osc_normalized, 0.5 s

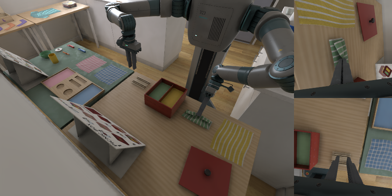R 496 -305 189, 0 0 -100, -1 -100 0, 25. L 471 173 38, 64 0 -77, 77 -1 64, 2. Base. Camera 1027 232 722, -52 -42 -75, -60 80 -3

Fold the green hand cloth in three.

[-0.002, 0.001, 0.002, 0.000, 0.000, 0.000, 0.60, 0.015, -0.006, 0.009, 0.021, -0.046, -0.001, 0.95, 0.000, 0.000, 0.000]
